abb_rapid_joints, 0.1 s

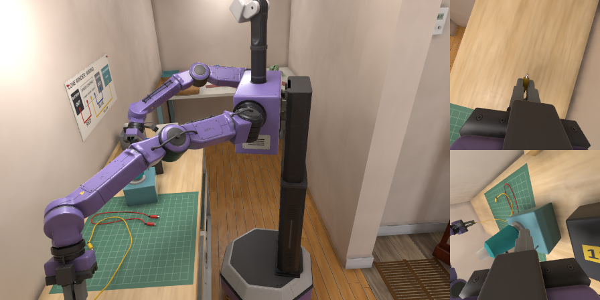R joints 106 -13 49 51 13 -53 30, 549 214 133, -8 70 -71, 9 -70 -71, 0. L joints 105 42 -57 31 45 -72 72, 389 843 134, -15 43 -89, 94 34 0, 10. Torso joints 758. Base. Camera -46 1185 770, 18 -85 -50, -98 -18 -5
T_ROB_R: MoveAbsJ [106.0,-12.5,49.1,51.1,13.4,-53.1,29.9], vmax, fine, tool0;
T_ROB_R: g_MoveTo 0.0;
T_ROB_L: MoveAbsJ [105.3,42.4,-56.9,30.9,45.2,-72.2,71.8], vmax, fine, tool0;
T_ROB_L: g_MoveTo 10.5;
Set_torso [757.9];
Set_base [0.0,0.0,0.0];

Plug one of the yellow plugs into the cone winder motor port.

T_ROB_R: MoveAbsJ [105.9,-12.7,49.1,51.0,13.4,-53.1,29.8], vmax, fine, tool0;
T_ROB_R: g_MoveTo 0.4;
T_ROB_L: MoveAbsJ [112.7,34.2,-61.0,48.9,46.7,-64.7,60.7], vmax, fine, tool0;
T_ROB_L: g_MoveTo 0.0;
Set_torso [757.0];
